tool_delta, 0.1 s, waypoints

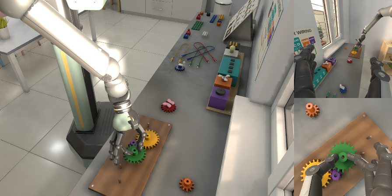R -44 646 478, 23 87 -43, -85 -3 -52, 15, tips 0 -18 145, 23 78 145, 0 15 146, -23 78 145. L 178 303 1234, -1 7 -100, -99 12 1, 126, tips 0 76 145, 23 -74 147, 0 -74 147, -23 -74 147. Camera 714, 0 65 76, 100 0 0

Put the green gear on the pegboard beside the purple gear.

R495499509500500500486t500512496i500501500m500482492r500500500 L500500500500500500500
